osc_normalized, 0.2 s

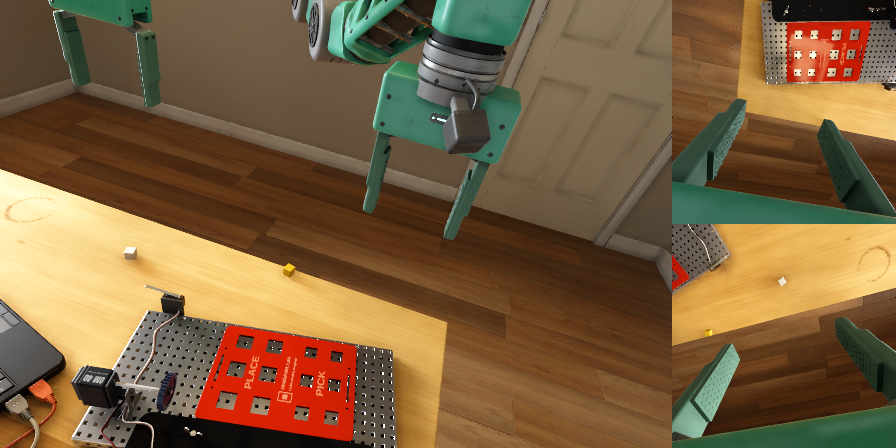R 326 53 296, 0 0 -100, 0 -100 0, 104. L 407 486 290, 1 0 -100, -3 -100 -1, 76. Base. Camera 757 480 516, -78 -16 -60, -31 94 15

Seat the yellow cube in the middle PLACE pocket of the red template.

[0.000, 0.000, 0.000, 0.000, 0.000, 0.000, -1.00, -0.113, -0.121, -0.151, -0.008, 0.012, -0.035, -0.33, 0.000, 0.000, 0.000]
